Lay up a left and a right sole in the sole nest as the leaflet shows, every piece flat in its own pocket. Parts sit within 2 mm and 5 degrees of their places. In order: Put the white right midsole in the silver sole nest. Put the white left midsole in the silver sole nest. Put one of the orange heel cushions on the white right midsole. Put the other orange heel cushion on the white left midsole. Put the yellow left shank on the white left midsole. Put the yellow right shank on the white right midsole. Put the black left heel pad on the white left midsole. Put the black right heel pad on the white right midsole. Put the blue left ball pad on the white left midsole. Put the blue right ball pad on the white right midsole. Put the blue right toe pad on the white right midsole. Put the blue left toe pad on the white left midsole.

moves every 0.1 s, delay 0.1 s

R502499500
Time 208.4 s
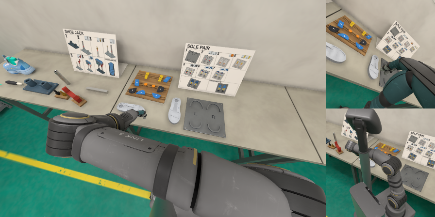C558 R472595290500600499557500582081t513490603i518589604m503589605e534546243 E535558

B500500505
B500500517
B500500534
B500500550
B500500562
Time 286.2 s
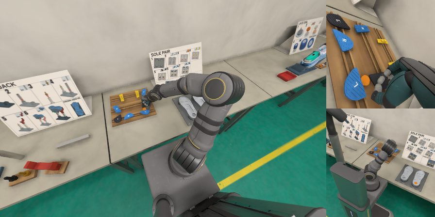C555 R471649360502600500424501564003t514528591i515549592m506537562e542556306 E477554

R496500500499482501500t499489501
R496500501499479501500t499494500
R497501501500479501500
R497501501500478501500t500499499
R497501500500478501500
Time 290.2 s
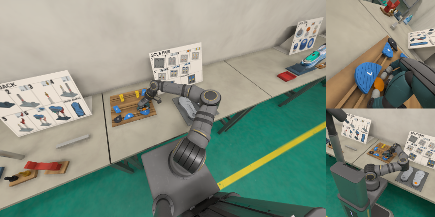C555 R465661361500600501406500466015t514519590i515556591m506537562e554601332 E477554

Rt500502500i499500500
Rt500501499i500499499m500499499
Rt500503498i501496498m500500497
Rt500503499
Rt500504499i501495499m500500497
Rm500500497
hold
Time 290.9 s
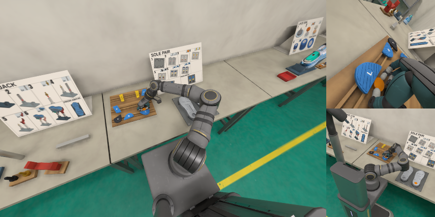C555 R465661361500600501406500466012t514522590i515555591m506537558e554601332 E477554

Rm500500497
hold
hold
R500491500m500500498
R502483501
R510475501500500499500
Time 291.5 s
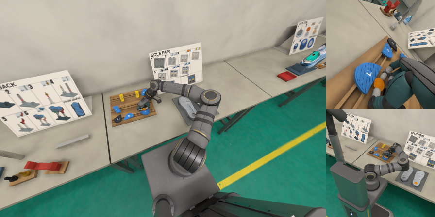C555 R466659361500600501406500466012t514522590i515556592m506537554e554600331 E477554

R520474499m500501498
R530481497
R537488494
R540494493
R541496493
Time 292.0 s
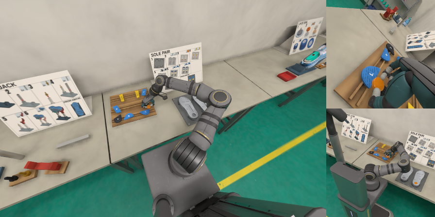C555 R478651359500600501406501466012t514522590i515556592m506538552e563596324 E477554

R541497493e527504476
R541498492
R541499491
R541499490
R541500491
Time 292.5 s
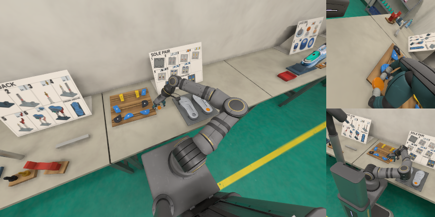C555 R496650356500600501406501466012t514522590i515556592m506538552e574596313 E477554

R541501492
R541500493
R541499493
R541498493
R541499494e512505475
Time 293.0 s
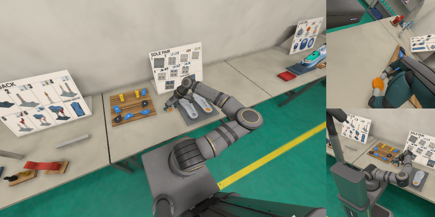C555 R515650352500600501406500466012t514522590i515556592m506538552e582597300 E477554

R541499494
R541499494
R541500494
R541500495
R541500496
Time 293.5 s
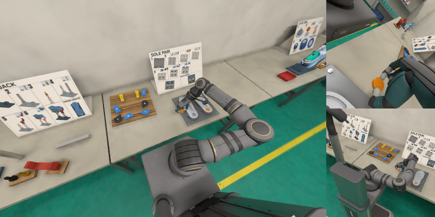C555 R533650349500600501406500466012t514522590i515556592m506538552e586599289 E477554

R541500495
R540502495i501494497e504506484
R537506495
R525511497
R512514499
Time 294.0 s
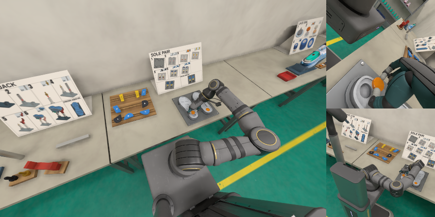C555 R550651347500600501406500466012t514522590i515555591m506538552e587601282 E477554

R502511500
hold
hold
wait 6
R499501501
R499502501
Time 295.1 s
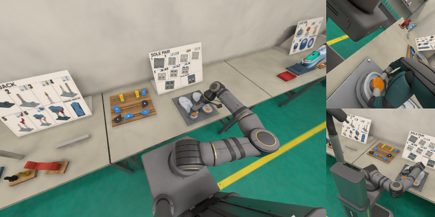C555 R550654347501600501406501466012t514522590i515555591m506538552e588602283 E477554

R500503501
R500504501
R500504501
R499504501
hold
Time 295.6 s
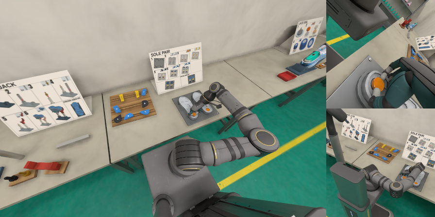C555 R550656347501600501406501466012t514522590i515555591m506538552e588603283 E477554

R499501500
hold
hold
Rt500501499i500497499
Rt501500500i500499500
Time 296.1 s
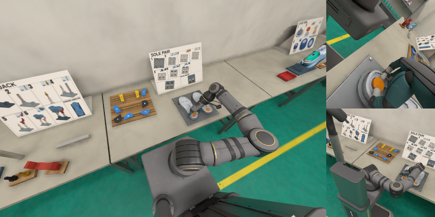C555 R550656347501600501406501466012t514522590i515555591m506538552e588603283 E477554

Rt500499500i500501500
Rt499498500i500502500
Rt499497500i500502500
Rt500497500i500502500
Rt500497500i500502500
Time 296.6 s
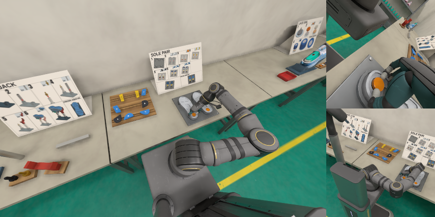C555 R550656347501600501406501466015t514520590i515558592m506538552e588603283 E477554

Rt500497500
Ri500502500
hold
Ri500502500
Rt500499501
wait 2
R498489501500501501500
R495478503500504501500t499495501i499505500m500499502
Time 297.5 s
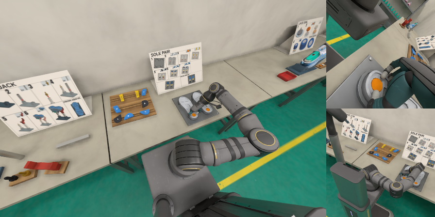C555 R550656347501600501406501466019t514518590i515560591m506538552e588602283 E477554

R483475509500510501500t498489501i498512500m500499505
R470481516500516500500t498492500i498509500m500498506
R459490521500520500500t499497499i499504500m500499506
R455494523500522500500t501500499m500500505e496493513
R452496523500522500500t501501500i500499500
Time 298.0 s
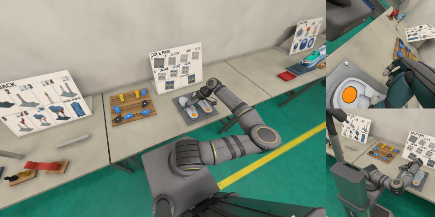C555 R538648353501600500401501489030t512510591i513569591m506536560e586597286 E477554

R451497524500522501500
R451498524501522501500
R451500523501522501500
R451499522501522500500
R450499522501522500500
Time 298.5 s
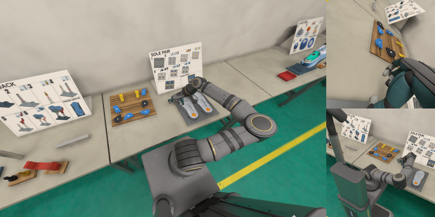C555 R516647363501600500402501522030t513510591i513569591m506536562e582590295 E477554

R450499522501522500500
R451500522501523501500e471469527
R452501523501523501500
R452501524501522501500
R452501524501522500500
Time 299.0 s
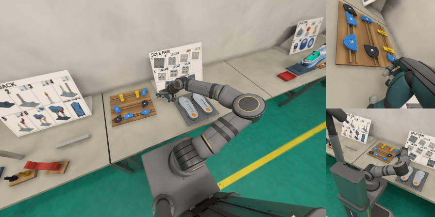C555 R495647373501600500415501553030t513510591i513569591m506536562e568576307 E477554

R452500524501522500500
R452501524501522500500
R452502525501522500500
R453502525501522500500
R453501524501522500500e433490511
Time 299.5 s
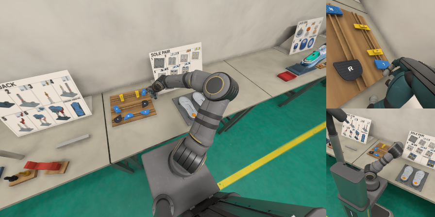C555 R474649383501600499437502578030t513510591i513569591m506536562e539563316 E477554

R453501524502522500500
R453502525502523500500
R453505526502523500500
R455508526501521500500e454525517
R468513520501515500500
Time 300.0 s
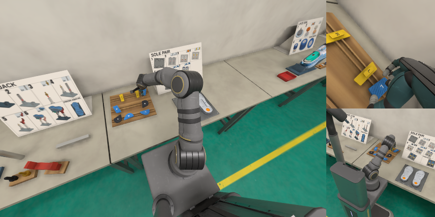C555 R453651394501600499466501594030t513510591i513569591m506536562e515567322 E477554

R482516512501509500500
R494513505
hold
hold
hold
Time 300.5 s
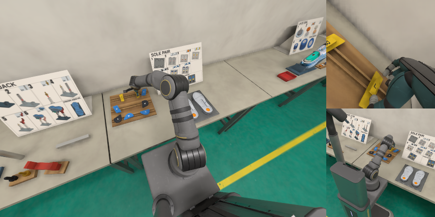C555 R448655397501600500474501597030t513510591i513569591m506536562e509572325 E477554

hold
hold
hold
R502499500
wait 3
R499503501
R499506501
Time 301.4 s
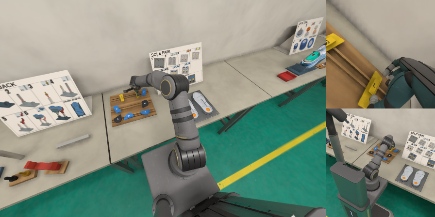C555 R449655397501600500474500597030t513510591i513569591m506536562e509572325 E477554

R499508502
R500508501
R500507501
R500505500
hold
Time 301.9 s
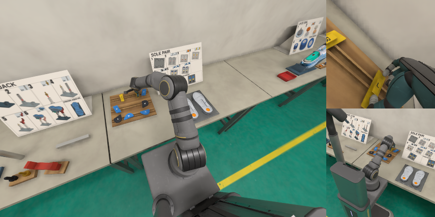C555 R448658397501600500474500596030t513510591i513569591m506536562e508573326 E477554

hold
Rt500503499i500497500
Rt501506499i501495500
Rt501506500
R501500500i501495500
Ri500495500
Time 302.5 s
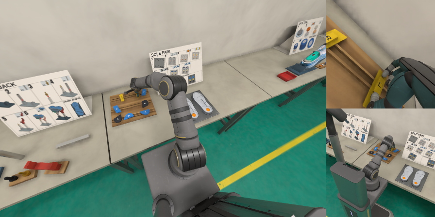C555 R448659397501600500474500597022t513515590i514564591m506536562e508573326 E477554

Ri500495500
Rt500497500i500499500
Rt499500499i500498499m500500499
Rt500503499i501497499m500500497
hold
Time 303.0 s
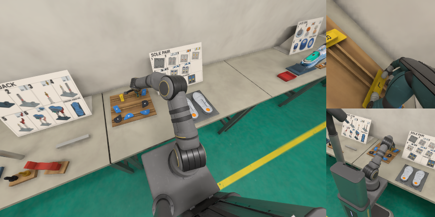C555 R448659397501600500474500597021t513515590i514560591m506536561e508573326 E477554

Rt500505499i500496499m500500497
Rt500505499i500495499m500500497
hold
R500498501m500500497
R500495501
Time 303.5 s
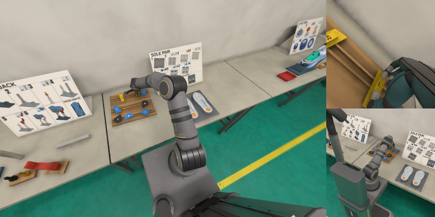C555 R448659397501600500474500596019t513517590i514561591m506537556e508573326 E477554

R500492501
R500490500m500501498
hold
hold
hold
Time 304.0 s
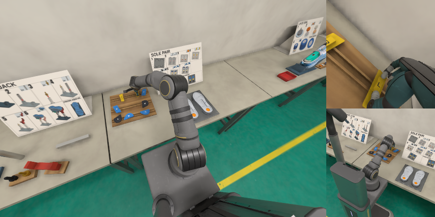C555 R448656397501600500474500597020t513517591i514561591m506538553e508572325 E477554

R505490498
R510482496
R523479491500499500500
R533485487500497500500
R542491484500497500500
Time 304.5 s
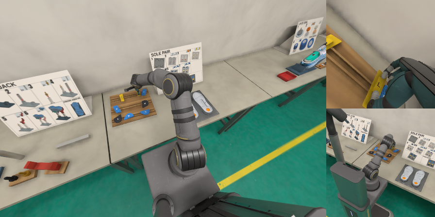C555 R455650395500600500473500596020t513517591i514561591m506538553e513566321 E477554

R544494483500497500500
R545496483499497500500
R544496484499497500500e526483480
R544497484499497501500
R544498484
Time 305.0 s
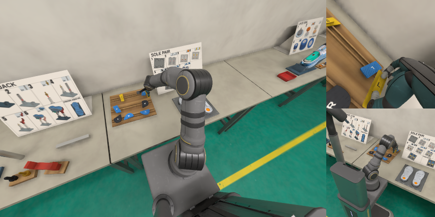C555 R474648387500600500468500595020t513517591i514561591m506538553e524557311 E477554

R544499483499498501500
R544500483499498500500
R545500483499498501500
R545499484499498501500
R546499484499498501500
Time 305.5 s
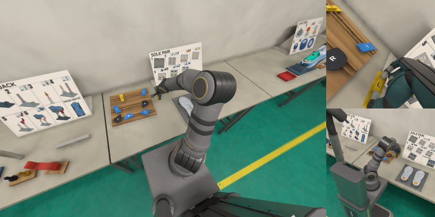C555 R493648379498600500465500594019t513517591i514561591m506538553e535552302 E477554

R546500485499498501500
R545501484
R544500485499499501500
R545499484499499500500
R546498485499499500500e547517470
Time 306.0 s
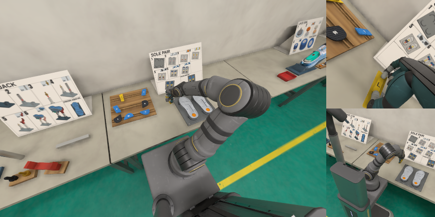C555 R513648372497600499463500593019t513517591i514561591m506538553e552554292 E477554

R547498484500499500500
R548499485500499501500
R548501484
R546502485
R544504485
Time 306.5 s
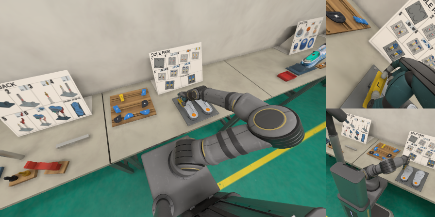C555 R534647365496600499461499592019t513517591i514561591m506538553e570565277 E477554

R540507486
R528512490
R514516495
R503512499
hold
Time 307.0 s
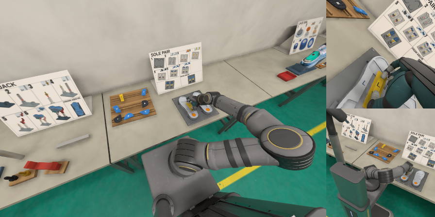C555 R544652361496600499461500592019t513517591i514561591m506538553e575571270 E477554

R499501500
hold
hold
R500500501
hold
hold
R499501501
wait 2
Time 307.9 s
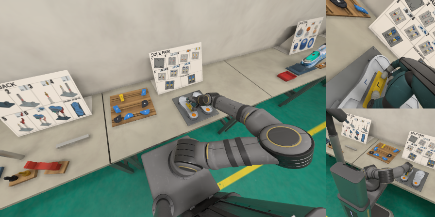C555 R544653361496600499462500592019t513517591i514561591m506538553e575571271 E477554

R500500501
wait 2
R500501500499500504500
R500502500499499508500
R501503500498499511500
R501503500498499511500
R501503499498500509500
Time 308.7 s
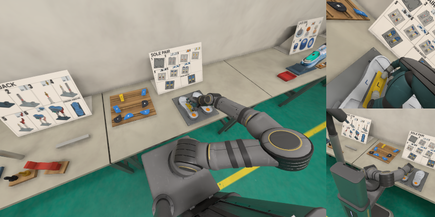C555 R544653361487599497461498592019t513517591i514561591m506538553e580579269 E477554

R501502499499500507500
R500502499499500504500
R500502500
hold
hold
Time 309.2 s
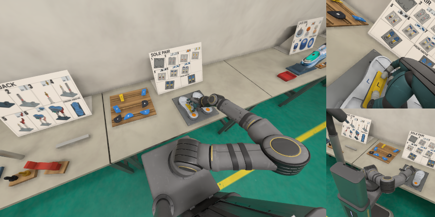C555 R544654360479598495461496592019t514517591i514561591m506538553e582583268 E477554

hold
hold
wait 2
R499501500
R498501501500499500500
R498502501
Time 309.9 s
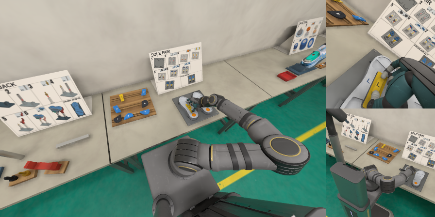C555 R544654360479598495461496592019t514517590i514561591m506538553e582583268 E477554

R499503501
R500504501
R500504501
R500500501
hold
hold
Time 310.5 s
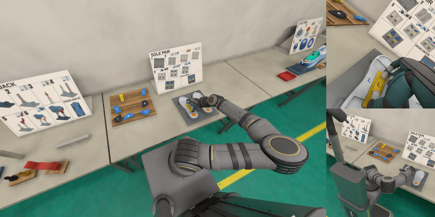C555 R544655360479598495460496592019t514517590i514560591m506538553e582584269 E477554

R499500500
hold
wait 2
R500500501
hold
R500501501
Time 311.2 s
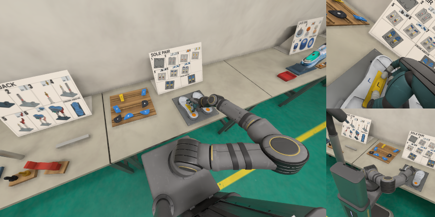C555 R544655360479598495460496592019t514517590i514560591m506538553e582583269 E477554

R500502501
hold
R500500501
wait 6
R500500501501500501500
R500500500502500501500
hold
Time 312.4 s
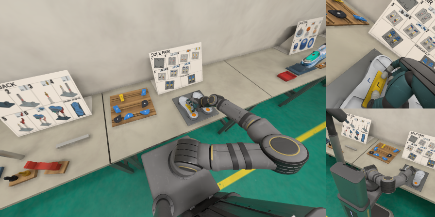C555 R544655360479598496460495592019t514517590i514560591m506538553e583584268 E477554

hold
R500501500
R500502500498500499500
hold
R500500501500500500500
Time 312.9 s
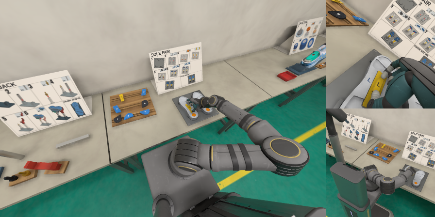C555 R544655360479598496460495592019t514517590i514561591m506538553e582584268 E477554

hold
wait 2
R499500500
hold
hold
R500500500501500500500
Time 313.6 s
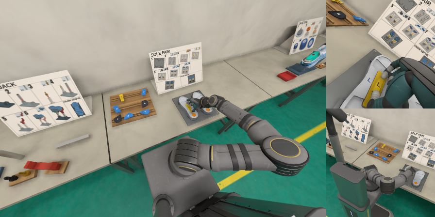C555 R544655360478598497460494592019t514517590i514561592m506538553e583584268 E477554

hold
hold
hold
R499501500499500500500
R500501500497500499500
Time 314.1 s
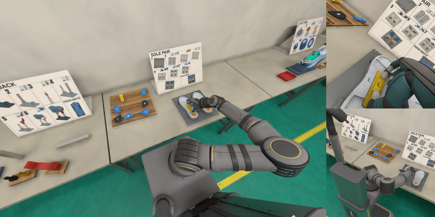C555 R544655360478598498460494592019t514518590i514561592m506538553e583584267 E477554

Rt500503500i501494498m500500499
R500501501
hold
hold
Rt500502500i501496498
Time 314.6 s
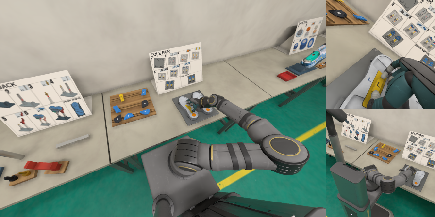C555 R545655360479598495460496592019t514517590i514561592m506538552e582583268 E477554

Rt500501500i500499500
R499500501t500499500i500501500
Rt500498500i500502500
Rt500497500i500503500
Rt499496500i499504500m500500502
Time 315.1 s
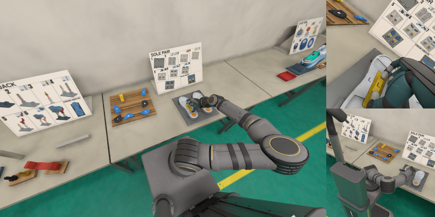C555 R544655360479598495460496592022t514516591i514562592m506538552e582583268 E477554

Rm500499505
hold
Ri500501500m500500505
Rm499500505
R500499500t500499500i500502500
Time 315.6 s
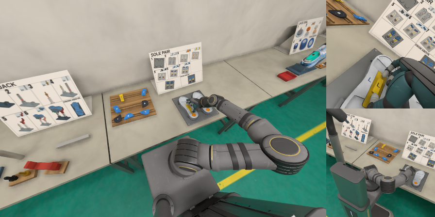C555 R544655360479598495460496592026t513513591i513565592m506537559e582583268 E477554

R499494500m500500503
R498487501500500499500t500498500i500503500
R491478505501500493500t500498500
R481473510502500488500
R467473517503499484500
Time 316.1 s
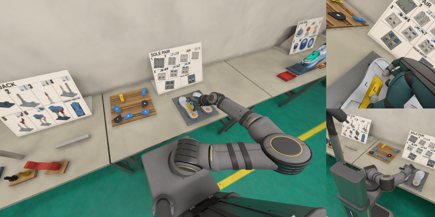C555 R542649361486599496460498592030t513510591i513568592m505537562e578576269 E477554

R460477521503499484500
R469486516503499489500
R484493508
hold
hold
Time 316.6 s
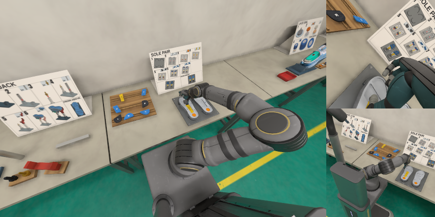C555 R532643367501600500459501591030t513510591i513569592m505537562e567562277 E477554

R500500501
R497500501
R488500502
R475501503
R461501506
R451501508500499500500
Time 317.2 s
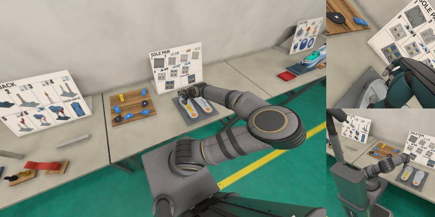C555 R527643367501600500459500591030t513510591i513569592m505537562e562559281 E477554

R446501509
R444501508500499500500
R444502508
R445502509500499500500
R445502510
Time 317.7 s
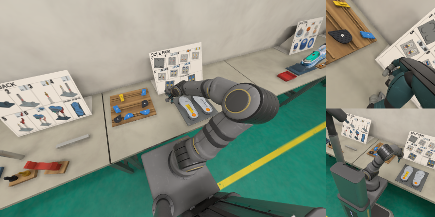C555 R503644371501600499458501591030t513510591i513569592m505537562e543551293 E477554

R444502511e463499523
R443502510
R444503509
R445503509
R445504510501499500500
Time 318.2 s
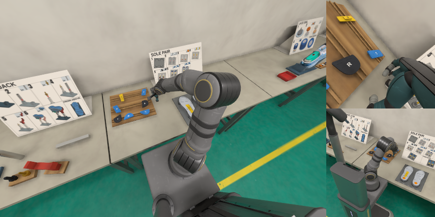C555 R479645375501600499458501591030t513510591i513569592m505537562e528552303 E477554

R444503510
R444504509e477516527
R445504509
R447505511
R447505511
